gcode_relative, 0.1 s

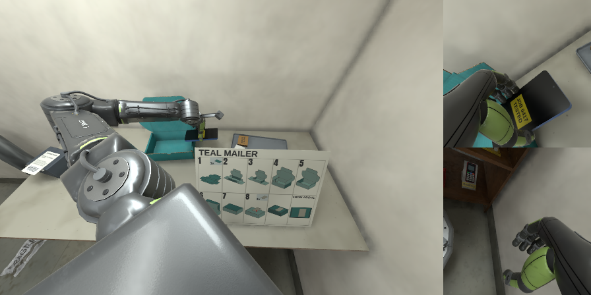R 114 -328 601, 0 0 -100, 98 19 0, 42, tips 15 18 124, 21 75 125, 4 75 125, -13 76 122, -27 78 109. L 349 517 943, 0 0 -100, -66 -75 0, 68, tips 15 -6 124, 21 -89 125, 3 -89 125, -13 -84 121, -28 -84 109. Base. Head 49 49. Camera 71 60 1438, 44 49 -75, 75 -66 0

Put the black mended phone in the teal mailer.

T1 G91 G1 X0.0 Y0.0 Z0.0 A0.0 B0.0 C0.0 S42.0
T2 G91 G1 X-12.7 Y11.6 Z-0.7 A-0.1 B-0.1 C0.8 S52.9
